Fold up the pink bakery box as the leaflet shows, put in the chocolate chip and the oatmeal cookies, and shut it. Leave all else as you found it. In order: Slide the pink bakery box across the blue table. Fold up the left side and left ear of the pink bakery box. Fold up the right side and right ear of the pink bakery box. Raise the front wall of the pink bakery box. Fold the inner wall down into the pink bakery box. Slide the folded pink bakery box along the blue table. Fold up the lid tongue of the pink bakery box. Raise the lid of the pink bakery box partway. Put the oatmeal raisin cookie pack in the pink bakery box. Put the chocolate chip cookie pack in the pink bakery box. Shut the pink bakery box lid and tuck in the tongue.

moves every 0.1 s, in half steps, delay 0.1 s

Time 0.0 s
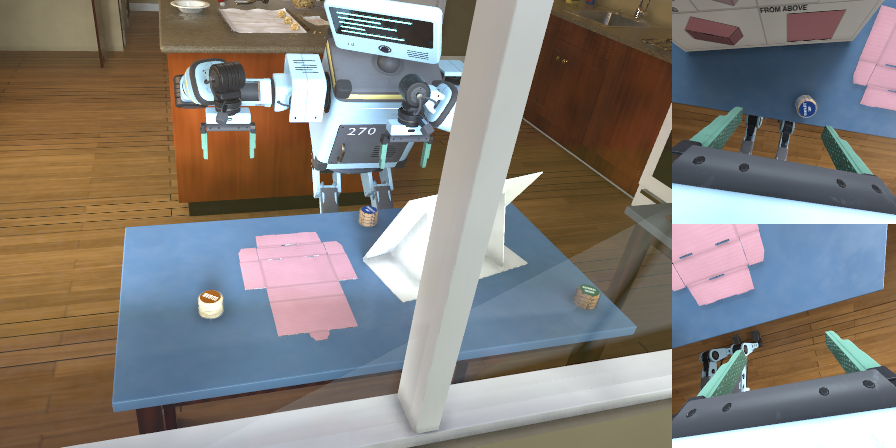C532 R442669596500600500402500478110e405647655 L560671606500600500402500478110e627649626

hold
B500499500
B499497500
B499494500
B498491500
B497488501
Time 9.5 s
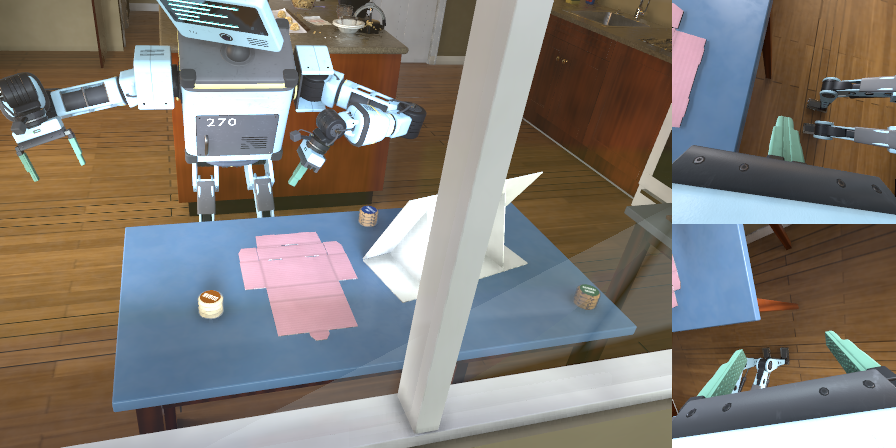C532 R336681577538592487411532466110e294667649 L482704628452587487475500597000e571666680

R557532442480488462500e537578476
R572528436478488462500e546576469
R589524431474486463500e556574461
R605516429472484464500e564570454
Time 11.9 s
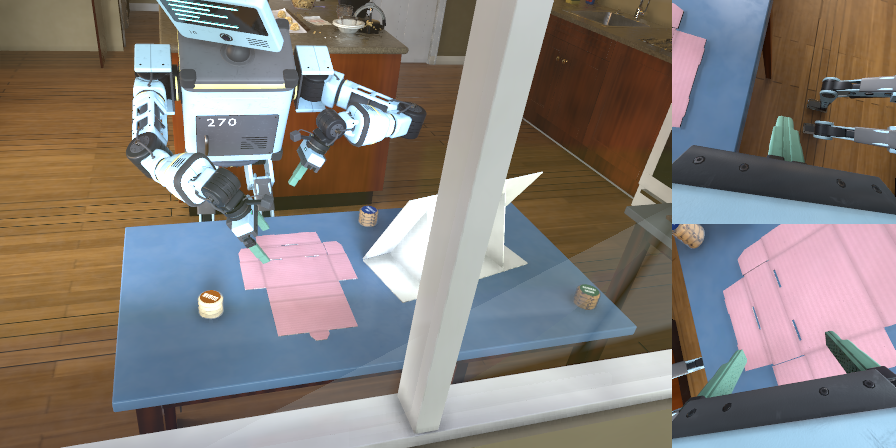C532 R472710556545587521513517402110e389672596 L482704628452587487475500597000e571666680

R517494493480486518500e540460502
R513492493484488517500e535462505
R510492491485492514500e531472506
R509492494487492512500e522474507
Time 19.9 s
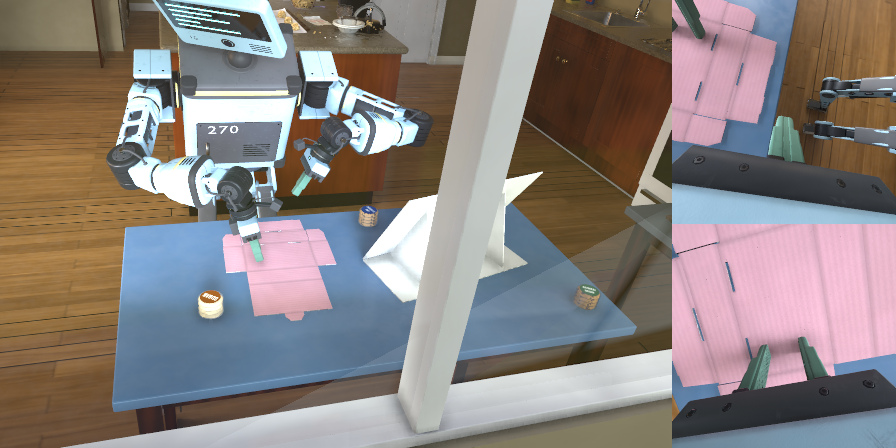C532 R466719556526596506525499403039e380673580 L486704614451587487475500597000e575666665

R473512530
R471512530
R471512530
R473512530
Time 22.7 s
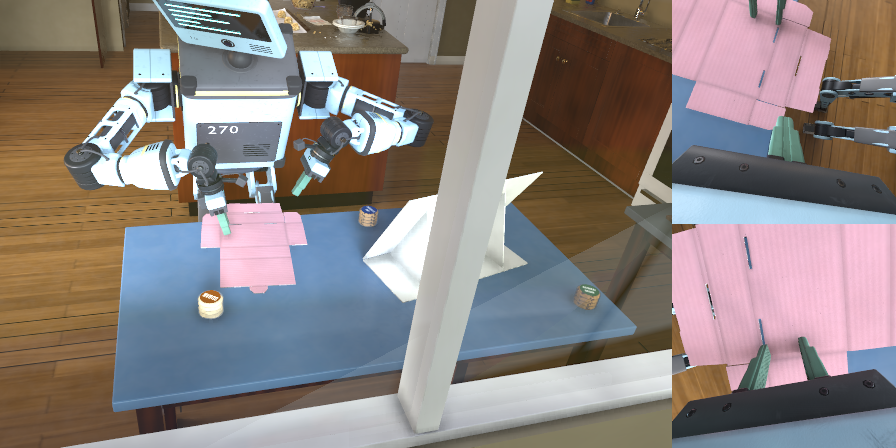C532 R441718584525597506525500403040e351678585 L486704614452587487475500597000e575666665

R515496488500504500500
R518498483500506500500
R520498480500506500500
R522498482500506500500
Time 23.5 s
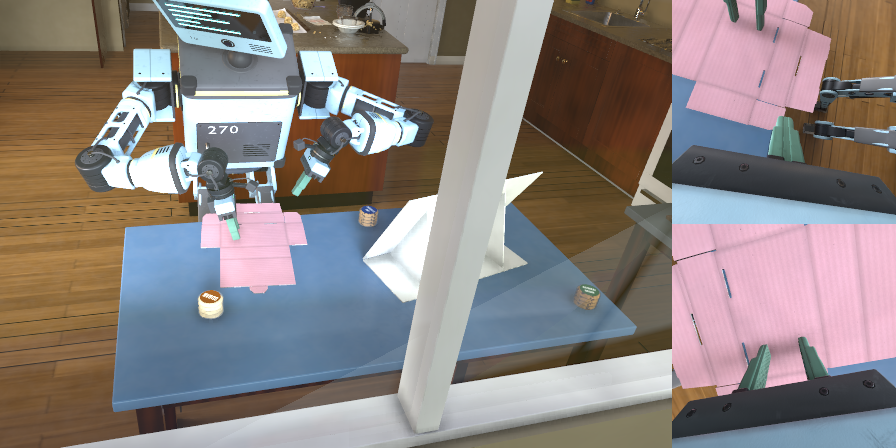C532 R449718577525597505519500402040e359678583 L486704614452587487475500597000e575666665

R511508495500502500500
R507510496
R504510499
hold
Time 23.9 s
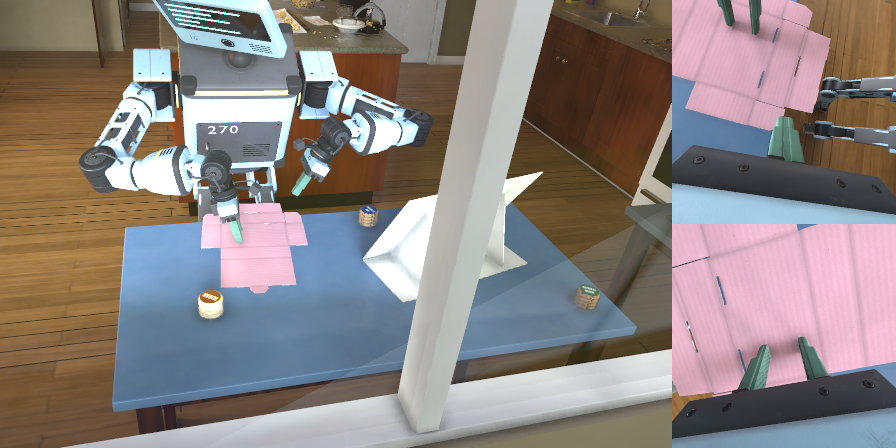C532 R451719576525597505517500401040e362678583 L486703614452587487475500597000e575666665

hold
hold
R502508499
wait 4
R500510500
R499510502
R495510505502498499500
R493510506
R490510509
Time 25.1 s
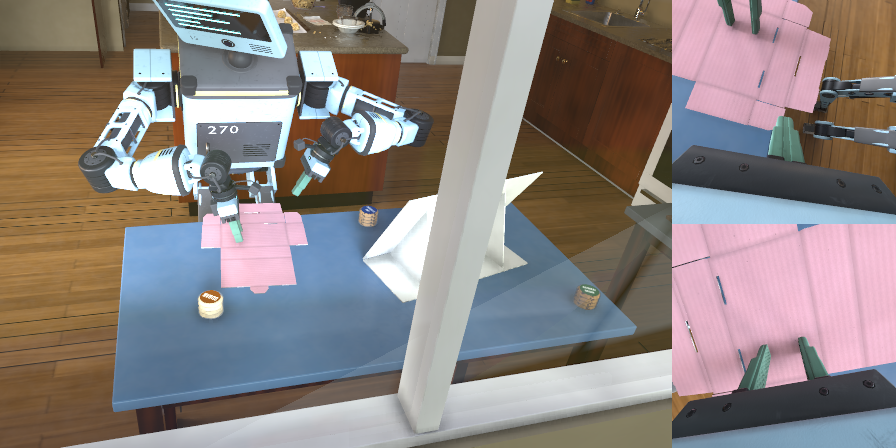C532 R451719576525597505518500402040e361678583 L486704614452587487475500597000e575666665

R488512511501498502500
R488512511
R488512511501498502500
R487512512
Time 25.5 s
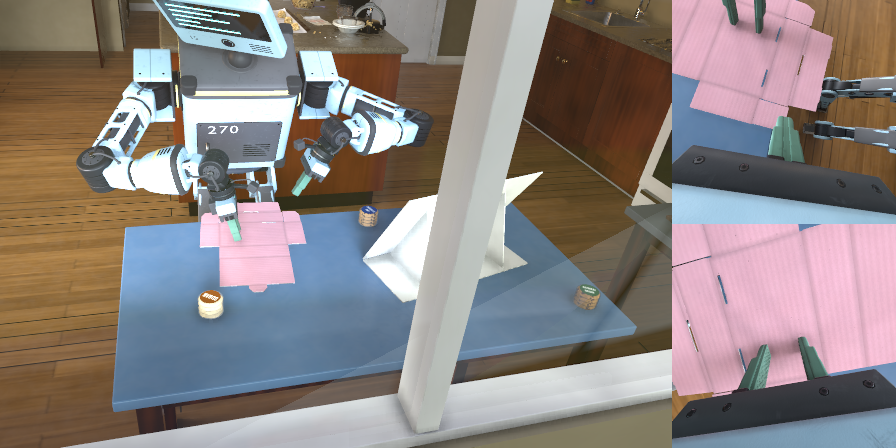C532 R450719578526597505519500402040e360678583 L486704614452587487475500597000e575666665

R487512512502496501500
R487512512
R487514512
R487514512501498502500
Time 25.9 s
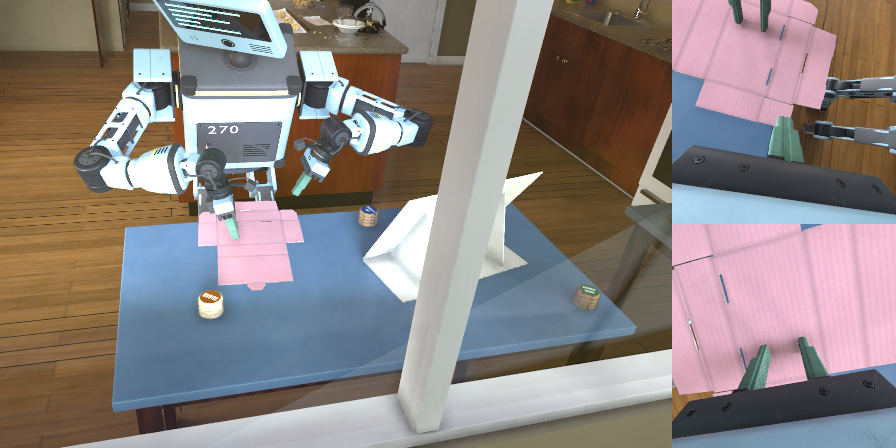C532 R448719580526596505520500402040e358679584 L486704614452587487475500597000e575666665

R485514512501496502500
R485512512
R485514512
R487514512501498504500
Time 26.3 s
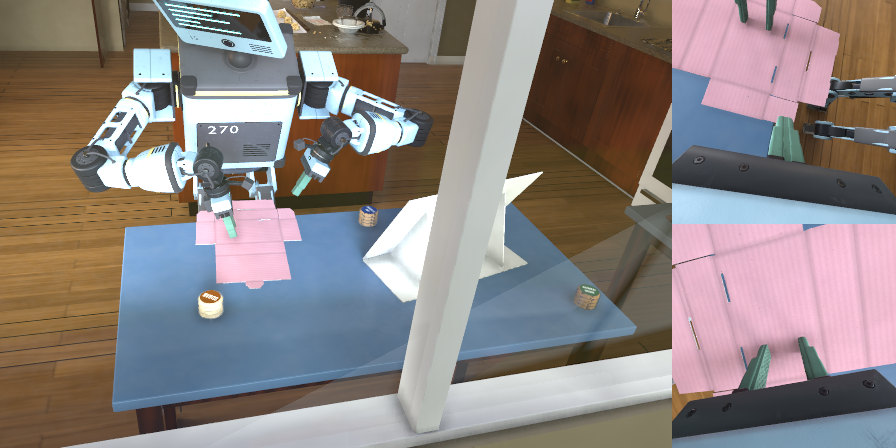C532 R446719581526596506522500402040e356679584 L486704614452587487475500597000e575666665

R487514512501496504500
R487514512
R487512512502498501500
R487514512502498501500
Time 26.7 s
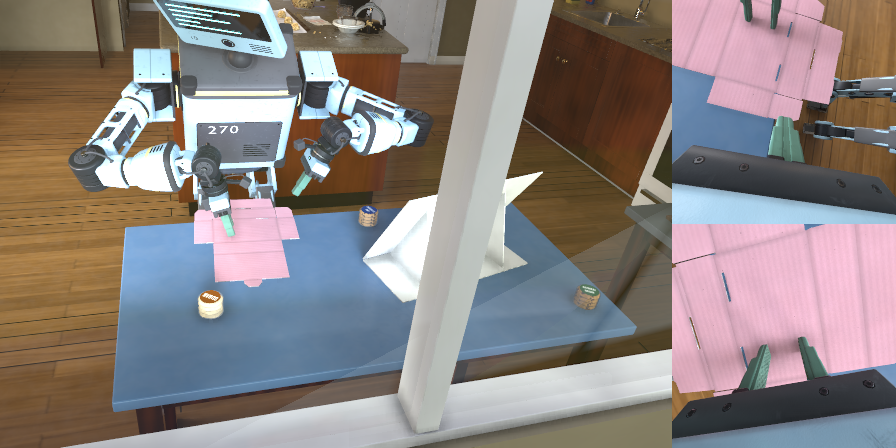C532 R444719583526596506523500403040e354679585 L486704614452587487475500597000e575666665

R488514511
R488514511501498502500
R488514509
hold
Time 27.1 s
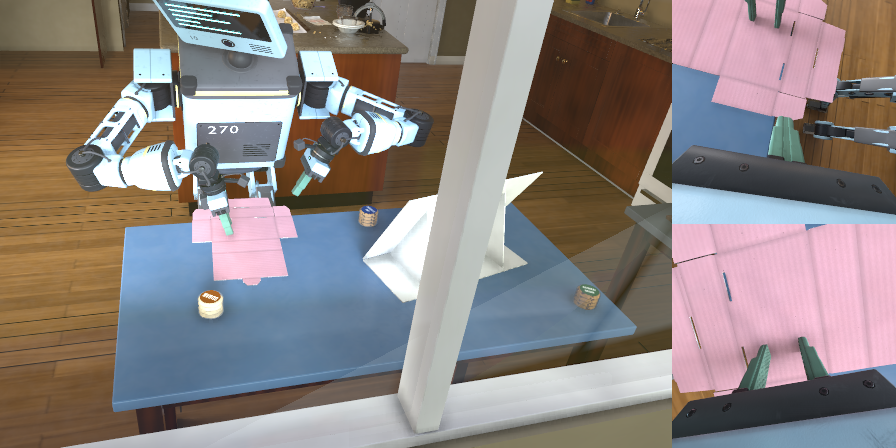C532 R443719584526596506524500403039e352679585 L486704614452587487475500597000e575666665

R493512506
hold
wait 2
L501508502501500502500
L501518504499502502500
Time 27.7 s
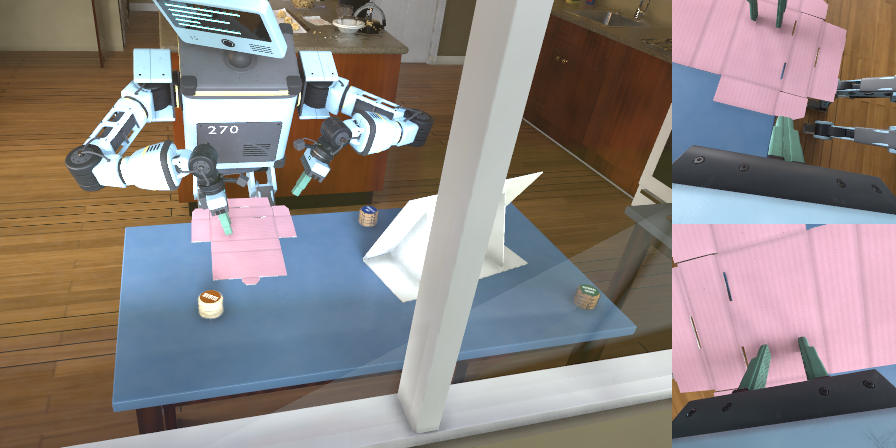C532 R442719585526596506524500403040e352679586 L486704614451586487475500597000e575666665

L503524505499502504500
L504526507499502504500
L504528509499502504500
L503530512500502506500
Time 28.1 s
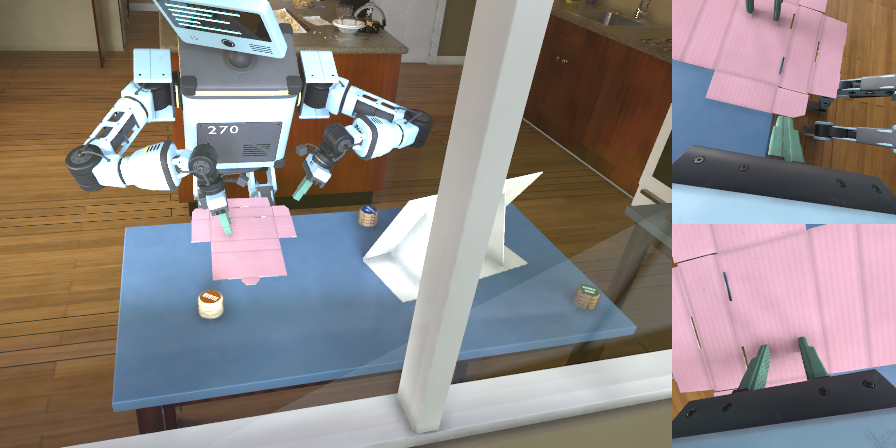C532 R442719585526596506524500403040e352679586 L487708615449585487476500597000e576667669

L503532510498502507500
L502534506498502507500
L502536501499502504500
L502538499
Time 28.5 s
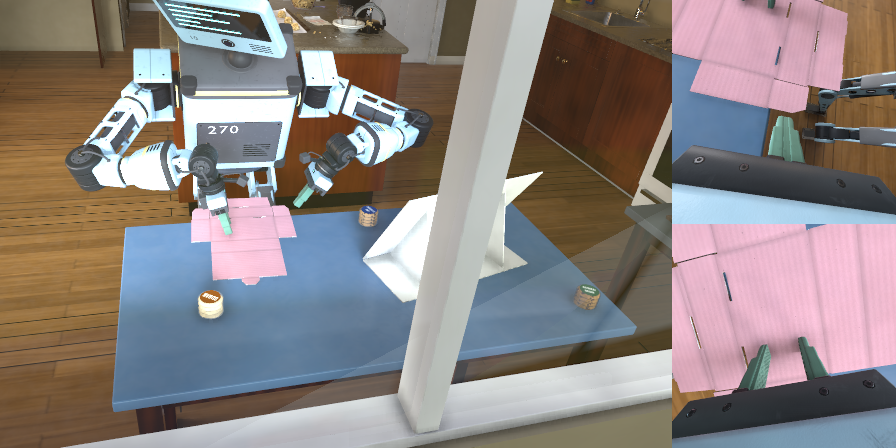C532 R442719585526596506524500403040e352679586 L487716617444582488478500598000e576669674

L502538499
R495510503 L501536498
L497528497
L491522496
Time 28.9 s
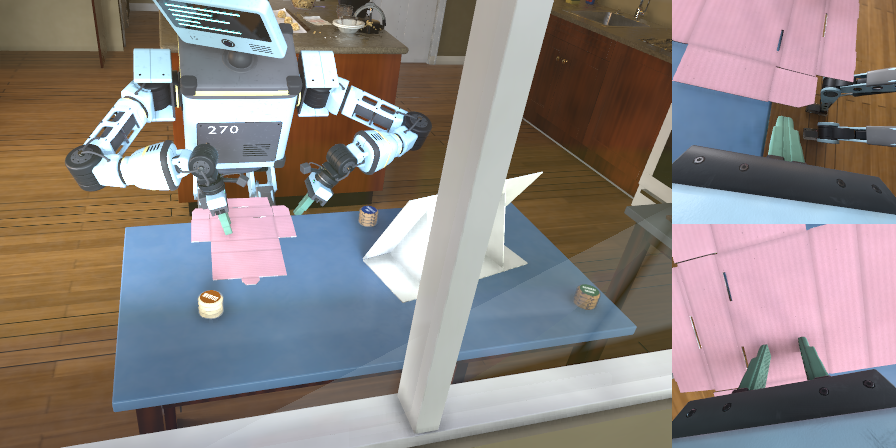C532 R442719585526596506524500403040e352679586 L488724617444582488478500598000e576672675

R497512503501498502500 L484514496
L481508492
R497510503 L486504495
hold
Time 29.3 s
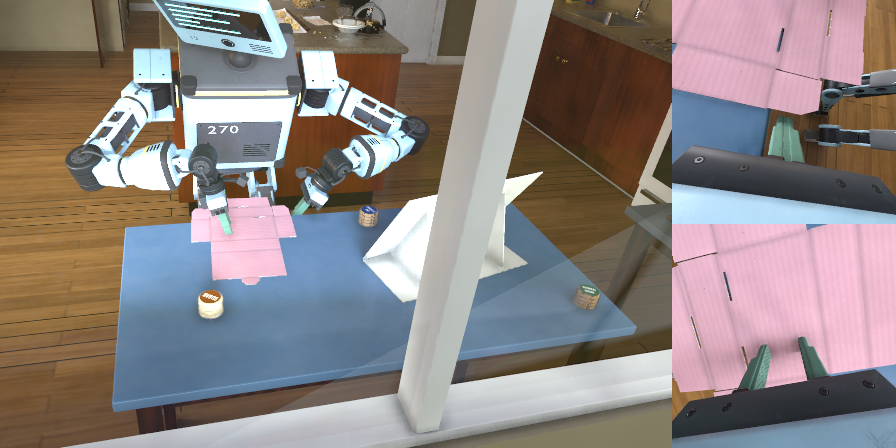C532 R442719585526596506524500403040e352679586 L484726616444582488479500598000e574675672

hold
hold
L497496497
L494492493
L492488492
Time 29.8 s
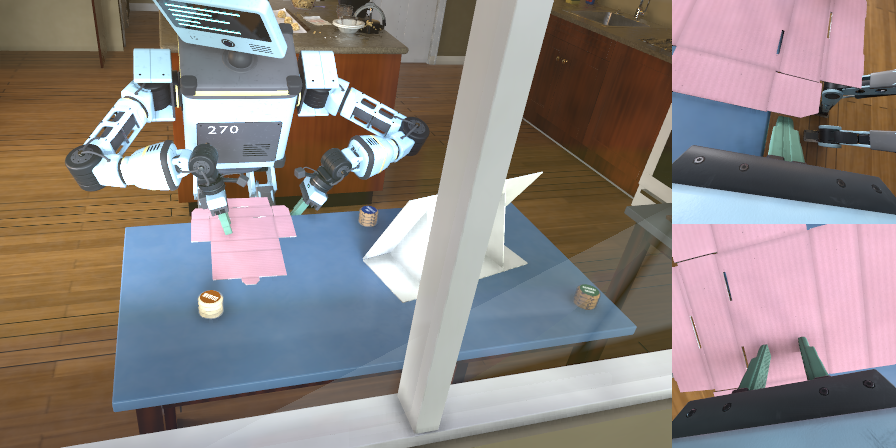C532 R442719585526596506524500403040e352679586 L484726615444582488478500598000e574676672

L490488492
L490488494501502502500
L493486496
L493482496
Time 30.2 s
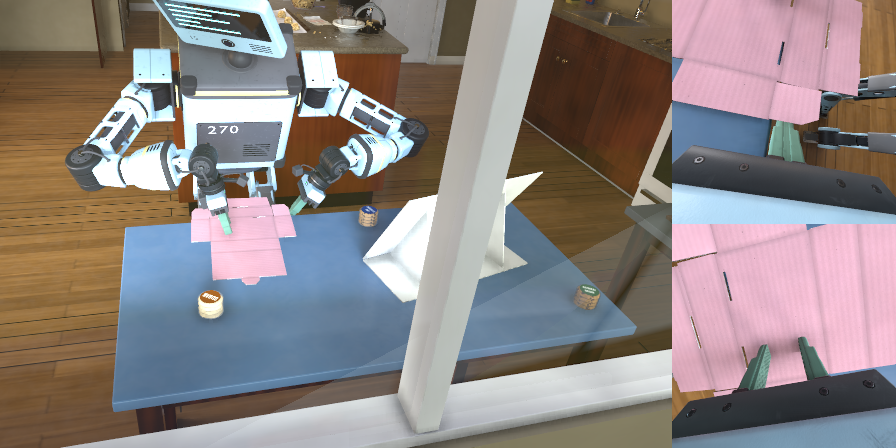C532 R442719585526596506525500403040e352679586 L482724614444582488479500598000e573676669

L493480498e502488491
L495480497
L495480495
L496482493
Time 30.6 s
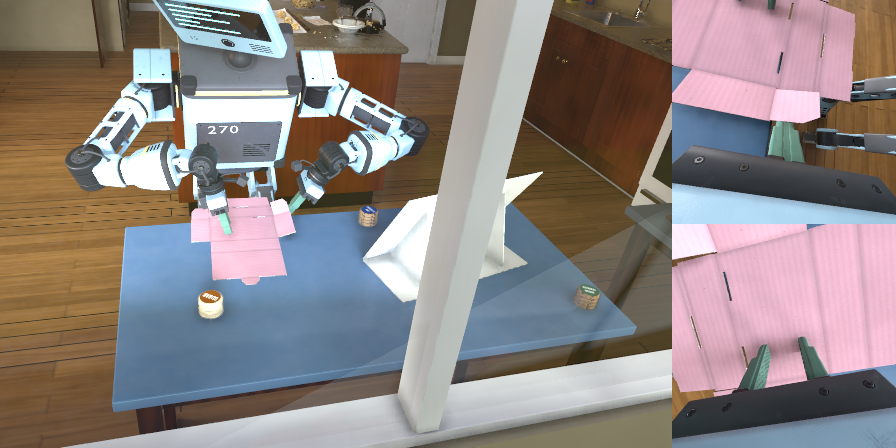C532 R442719585526596506525500403040e352679586 L481719614444582488479499598000e573674668

L496484491
L498488486
L499490482
L500492477
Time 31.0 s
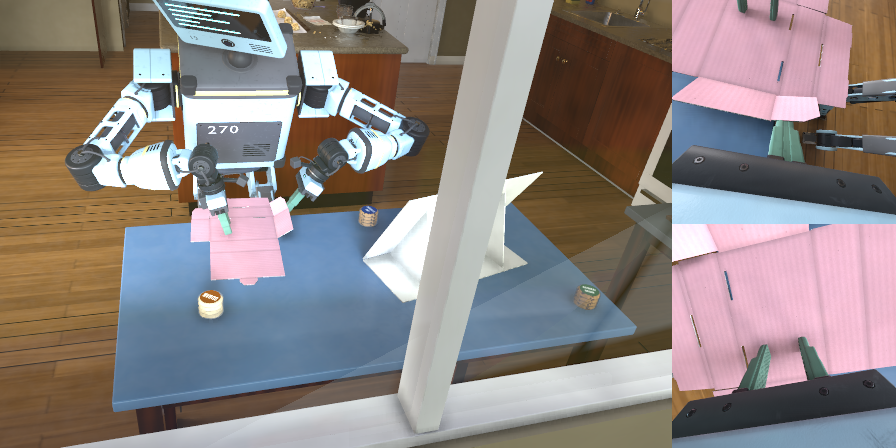C532 R442719585526596506524500403040e352679586 L481717612443582489479499598000e573674665

L500492475
L498494476
L498496478
L498496478
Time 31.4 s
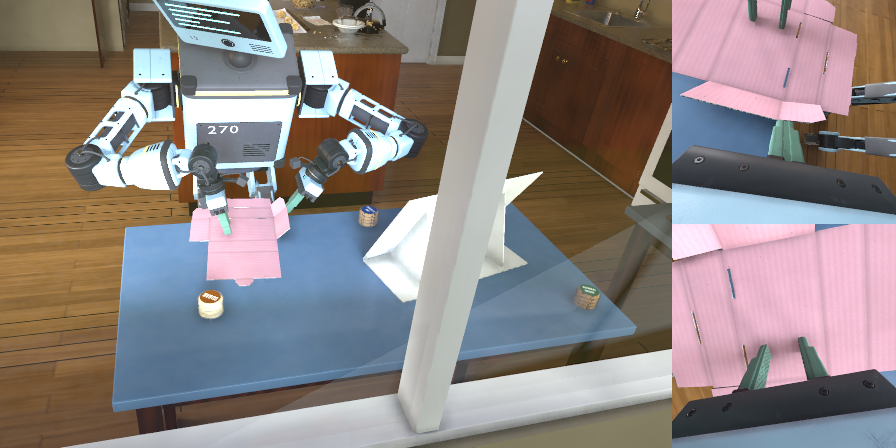C532 R442719585525597506524500403040e352679586 L480715607443582489479499598000e572674662

L496496478
L495496483
L496494486
L496494486
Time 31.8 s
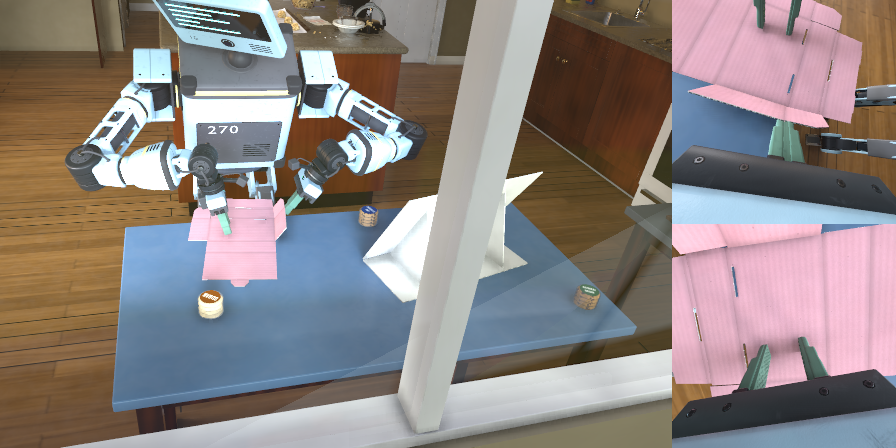C532 R442719585525597506524500403040e352679586 L480714604444582489479499598000e570674659

R499508504 L495496489
L497498495
R499510504
hold
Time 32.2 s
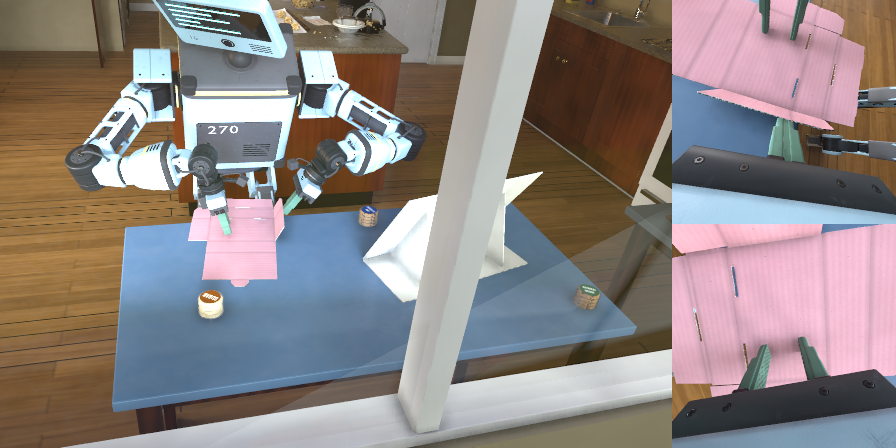C532 R442719585525597506525500403040e352679586 L479713602444582488479500598000e569674657

hold
L500500500499502498500
L501498498499504498500
L499496496499506498500
L497496497499506498500
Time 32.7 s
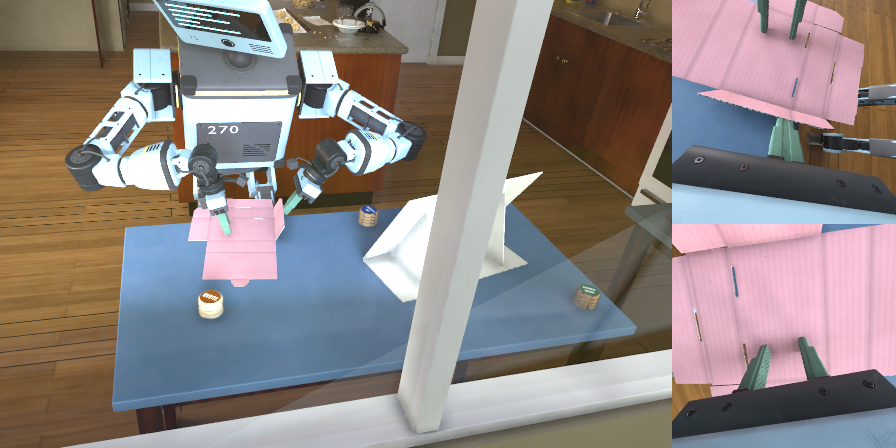C532 R442719585525597506525500403040e352679586 L480713602444582489481500598000e569674657

L495496497499508498500
L497496497501508498500
L495498495501508498500
L490498492499508498500
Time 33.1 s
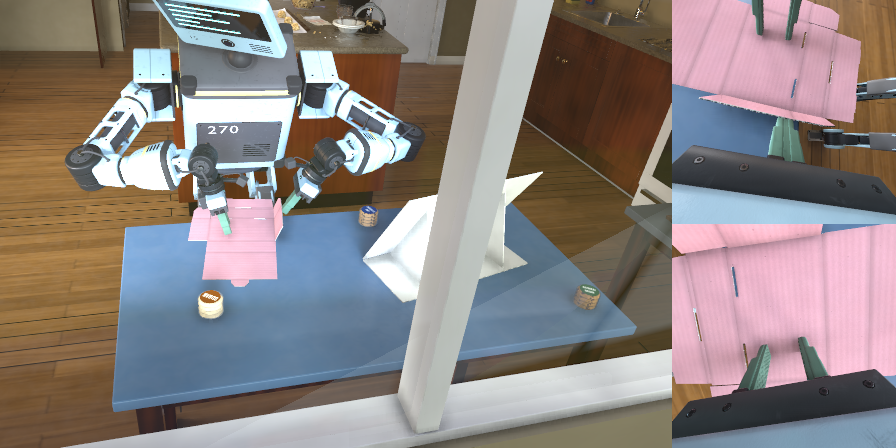C532 R442719585525597506525500403040e352679586 L479712601445583492487500599000e568673654

L483498492499506498500
L480498493
L476498494
L478500493
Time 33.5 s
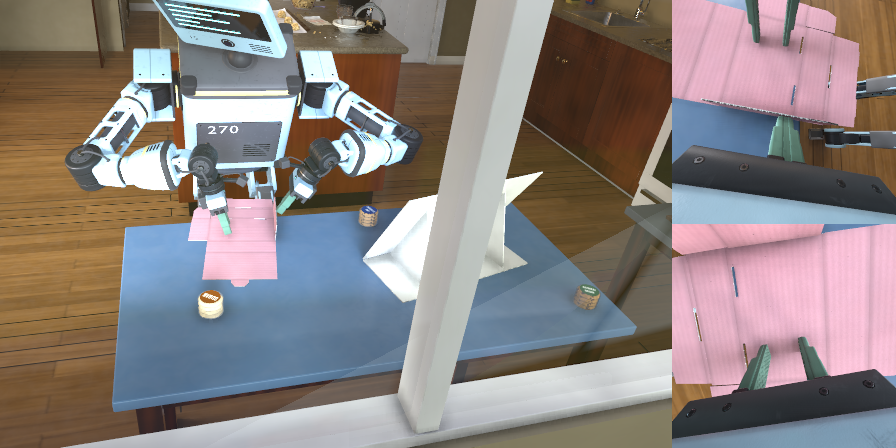C532 R442719585525597506525500403040e352679586 L475711600446584494490501600000e566674650

L482504494
L486508495
hold
hold
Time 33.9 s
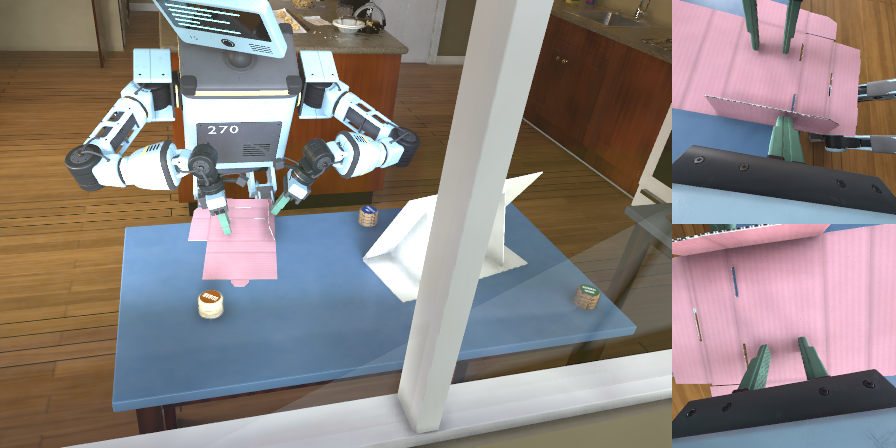C532 R442719585525597506525500403040e352679586 L472712599446584494490501600000e563675647

hold
L512502505
L523502510
L526502514502500499500e518488522
